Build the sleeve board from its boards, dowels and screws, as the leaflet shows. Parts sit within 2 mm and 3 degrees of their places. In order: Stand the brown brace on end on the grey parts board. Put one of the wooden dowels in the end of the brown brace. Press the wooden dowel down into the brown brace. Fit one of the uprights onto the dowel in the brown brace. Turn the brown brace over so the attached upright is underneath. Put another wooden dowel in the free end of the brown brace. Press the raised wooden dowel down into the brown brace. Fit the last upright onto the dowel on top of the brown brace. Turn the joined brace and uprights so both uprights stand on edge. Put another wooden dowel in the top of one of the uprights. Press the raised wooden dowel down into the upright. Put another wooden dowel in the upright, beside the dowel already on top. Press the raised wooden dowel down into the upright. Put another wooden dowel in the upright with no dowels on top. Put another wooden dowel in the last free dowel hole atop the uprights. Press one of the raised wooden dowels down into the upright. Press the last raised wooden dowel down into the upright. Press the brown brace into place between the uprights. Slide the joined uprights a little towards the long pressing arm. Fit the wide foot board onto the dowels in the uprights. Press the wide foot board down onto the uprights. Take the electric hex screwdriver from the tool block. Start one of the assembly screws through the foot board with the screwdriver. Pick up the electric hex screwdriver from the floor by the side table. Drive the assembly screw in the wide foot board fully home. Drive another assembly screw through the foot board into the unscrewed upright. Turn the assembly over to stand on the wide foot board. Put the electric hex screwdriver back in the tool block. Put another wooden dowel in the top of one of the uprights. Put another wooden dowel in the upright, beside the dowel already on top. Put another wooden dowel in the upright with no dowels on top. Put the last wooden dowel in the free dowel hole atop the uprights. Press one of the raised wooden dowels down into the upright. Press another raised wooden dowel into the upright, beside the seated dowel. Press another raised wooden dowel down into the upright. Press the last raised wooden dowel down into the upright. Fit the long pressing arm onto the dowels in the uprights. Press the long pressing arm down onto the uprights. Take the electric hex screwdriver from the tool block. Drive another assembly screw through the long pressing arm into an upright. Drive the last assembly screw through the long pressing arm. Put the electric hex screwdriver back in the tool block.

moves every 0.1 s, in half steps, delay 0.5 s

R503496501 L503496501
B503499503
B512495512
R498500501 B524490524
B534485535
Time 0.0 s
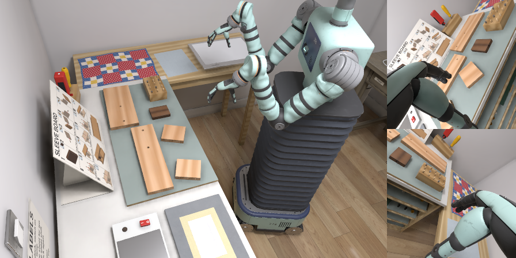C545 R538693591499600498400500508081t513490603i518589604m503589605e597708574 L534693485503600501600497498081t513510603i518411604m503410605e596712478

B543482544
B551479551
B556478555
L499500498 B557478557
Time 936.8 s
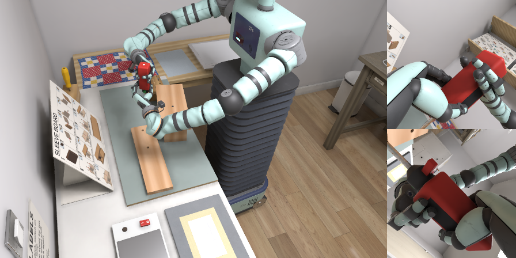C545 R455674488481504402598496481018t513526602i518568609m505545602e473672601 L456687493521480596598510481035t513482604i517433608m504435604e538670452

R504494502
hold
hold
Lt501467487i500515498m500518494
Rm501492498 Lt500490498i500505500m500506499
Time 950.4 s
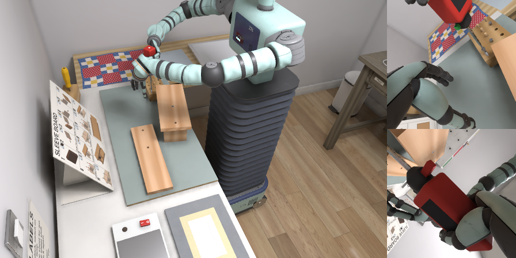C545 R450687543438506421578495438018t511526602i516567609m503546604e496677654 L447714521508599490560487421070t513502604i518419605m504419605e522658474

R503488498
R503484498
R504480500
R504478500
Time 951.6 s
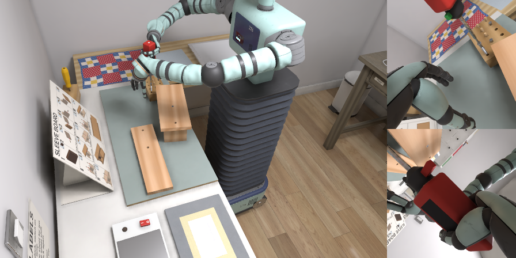C545 R450679544438506421578495438018t511526602i516567609m503546604e495672656 L447714521508599490560487421070t513502604i518419605m504419605e522658474

hold
hold
R504496500
Lt514492502i501493498m500497500
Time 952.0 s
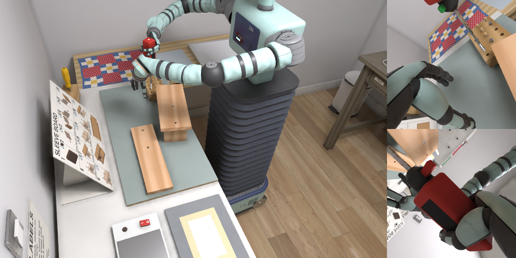C545 R450676543438506421578495438018t511526602i516567609m503546604e494670656 L447714521508599490560487421070t513502604i518419605m504419605e522658474

Lt539471496i502481493m500488499
Lt548447481i503471486m500471495
Lt533432465i504469479m500463487
Lt501435461i503478482m500469485
Lt485456471
Lt486478484i501497497m500491492
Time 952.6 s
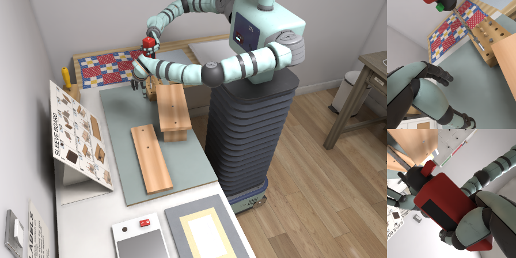C545 R450676543438506421578495438018t511526602i516567609m503546604e494670656 L447714521508599490560487421070t520499606i518416605m504418606e522658474

Lt494495497i497509509m500501501
Lt497511507i492533523m499532515
Lt491524512i492561524m500574505
Lt480535508i495568513m502581475
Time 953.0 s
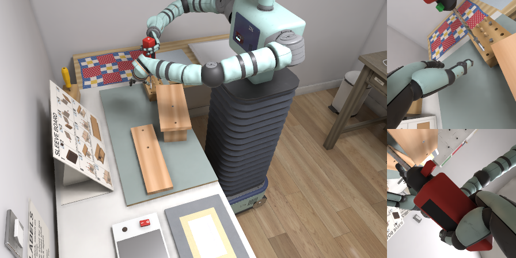C545 R450676543438506421578495438018t511526602i516567609m503546604e494670656 L447714521508599490560487421034t560427572i522383584m503379593e522658474

Lt473538498i499547503m503556458
Lt479527494
Lt486516497i501507498
Lt494506498i500503499
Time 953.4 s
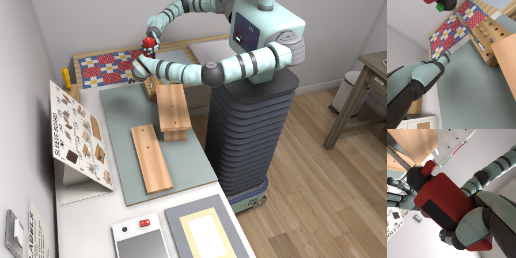C545 R450676543438506421578495438018t511526602i516567609m503546604e494670656 L447714521508599490560487421012t548420568i517398598m503392601e522658474

Lt497502499i500504499
R504492500 L509494495501498502500t499501499
R504486500 L516492491501494502500t499501499
R504478500 L522492482502488503500i500501500
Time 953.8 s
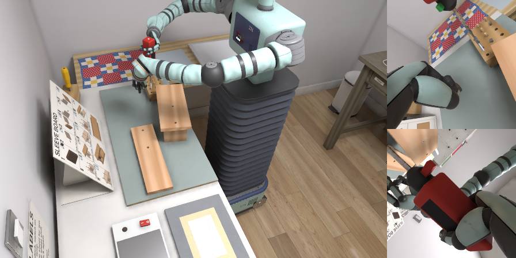C545 R450676543438506421578495438018t511526602i516567609m503546604e494670656 L447714521508599490560487421000t523458570i514454606m505463565e522658474

R503470498 L531490475503484505500
R503460498 L544486468504478507500
R505454497 L551484461505474509500e539470424
R508454490 L555484459508474509500
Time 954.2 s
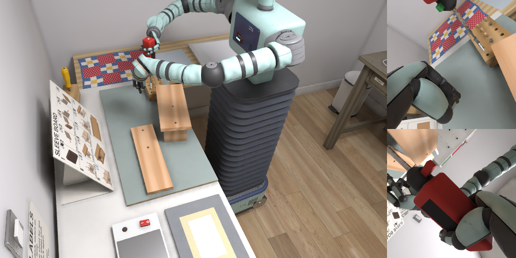C545 R450675544438506422578495438018t511526602i516567609m503546604e494669656 L448714520508599491562488422000t518462568i514459605m506464563e523657471

R511456484500496500500 L553484460508474509500
R515468475500492500500 L555486459505472509500
R517478467500490500500 L555486459505472509500
R521488460502490499500 L554490457507470508500
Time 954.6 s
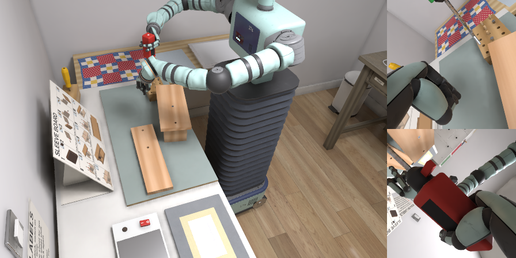C545 R450668543438506422578495438018t511526602i516567609m503546604e492664657 L456712513503600494574494433000t518463568i514460605m506464563e530653456

R521494457502490499500 L555492456507470508500
R522494459500488500500 L556496458506470510500
R523494461500488500500 L557504459506468510500
R522494462502488499500 L558506461506466510500
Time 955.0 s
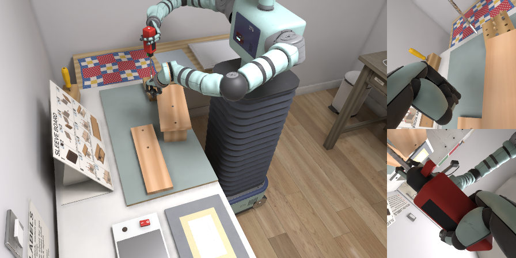C545 R453661538442506419581495442018t511526602i516567609m503546604e488660654 L467709505495600499587503451000t518463568i514460605m506464563e542649441

R521496460502488499500 L559504463506466510500
R521496460500488500500 L558504464507468512500
R521494460500490500500 L555506463507468512500
R521492460502490499500 L557506462506466510500
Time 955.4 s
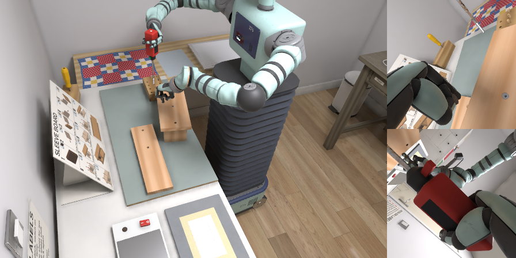C545 R457661528450506414586495449018t511526602i516567609m503546604e483661647 L479709495488599502595512473000t518463568i514460605m506464563e556654432

R522492462502488499500 L558508464506466510500
R522494462500488500500 L557508467506468510500e556522493
R523496461500488500500 L553508469506470510500
R521496460502490499500 L542506473503472510500
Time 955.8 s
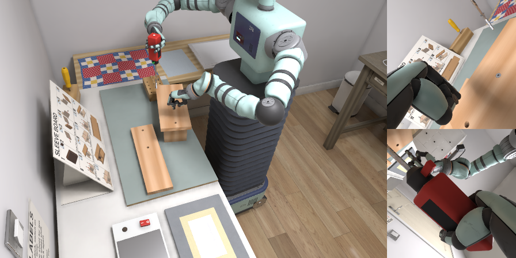C545 R461661520457506410590495456018t511526602i516567609m503546604e479661639 L489710488479598503598521496000t518463568i514460605m506464563e571661426

R521492460502490499500 L533504478501478506500
R521496460500490500500 L523502484502486503500
R521496460500490500500 L514500492501492502500
R522498462502490499500 L506498499501496502500
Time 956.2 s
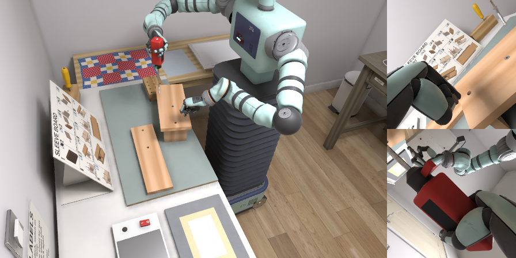C545 R465660511465506407593495465018t511526602i516567609m503546604e475662630 L501711479470595502593529521000t518463568i514460605m506464563e585666424

R523500464502490499500 L503498501
R523498464500492500500
R524498463500492500500
R523498464500492500500
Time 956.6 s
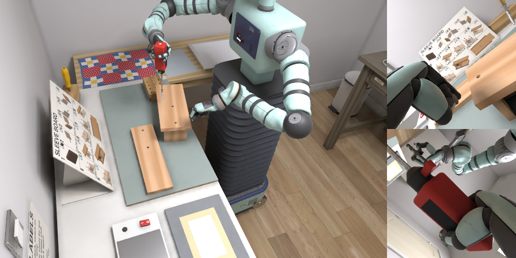C545 R470660501473507404596494472018t511526602i516567609m503546604e472663620 L507712475466594499588532535000t518463568i514460605m506464563e591669425

R523498464500494500500
R524496465502492499500
R524498465502492499500
R523498464500492500500
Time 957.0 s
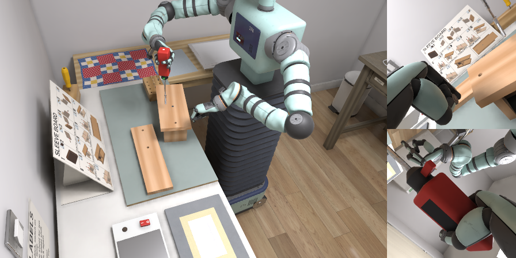C545 R475660492480507402598494479018t511526602i516567609m503546604e471664610 L507712474465594499587532536000t518463568i514460605m506464563e591669425

R523498464500492500500
R524500465501494502500
R523502468501494502500
R518506475500494500500
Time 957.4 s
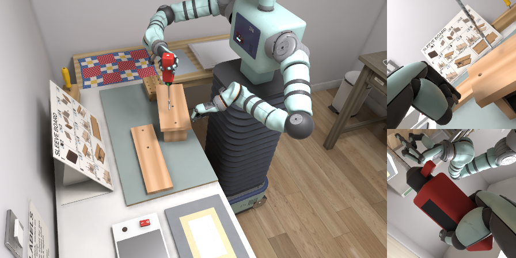C545 R480661483486507401599494486018t511526602i516567609m503546604e471664601 L507712474466594499587532536000t518463568i514460605m506464563e591669425

R514508485
R507508496
R501506502
R500502504
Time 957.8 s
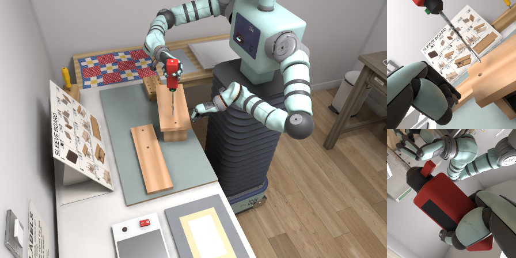C545 R485662474492507401599494491018t511526602i516567609m503546604e472665591 L507712474466594499587532536000t518463568i514460605m506464563e591669425

hold
hold
hold
hold
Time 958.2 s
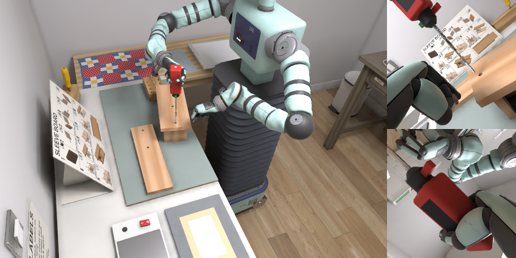C545 R487664470494507400600494494018t511526602i516567609m503546604e473666588 L507712474465594499587532536000t518463568i514460605m506464563e591669425

L502498503
R500496507 L501498506
L500498507
hold
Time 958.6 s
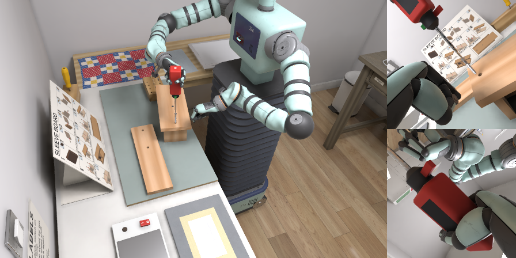C545 R487665471494507400600494493018t511526602i516567609m503546604e473667588 L507712474465594499587532536000t518463568i514460605m506464563e591669425

hold
hold
R503494505
R502496508
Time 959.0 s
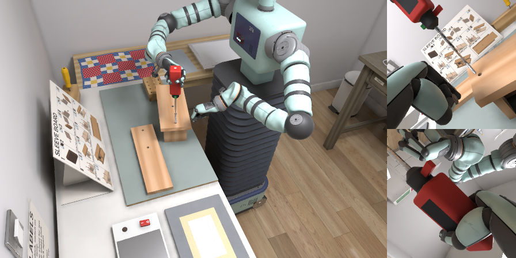C545 R487665471494507400600494493018t511526602i516567609m503546604e473667589 L507713474465594499587532536000t518463568i514460605m506464563e591670425

R501498509
R501498509
R501500509
R502502508
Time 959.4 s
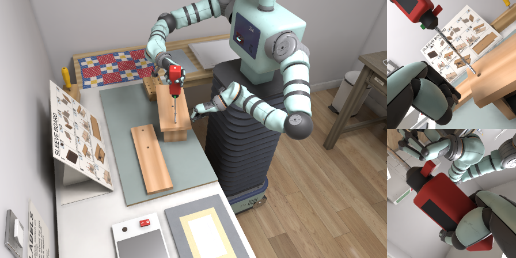C545 R487665471494507400600494493018t511526602i516567609m503546604e473667589 L507713475465594499587532536000t518463568i514460605m506464563e591670425

hold
hold
hold
hold
